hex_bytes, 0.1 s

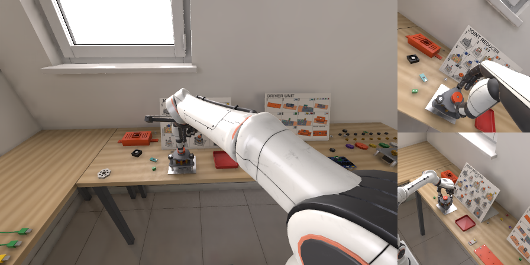R -82 435 554, -3 100 3, -4 -3 100, 50, tips 21 31 177, 34 102 178, 9 102 178, -14 58 92, -31 57 83. Base. Camera 586, 0 56 83, 100 0 0

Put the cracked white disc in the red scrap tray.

8018067B5800800800A1F8008008008008008008008008008008008008067F2809800800800
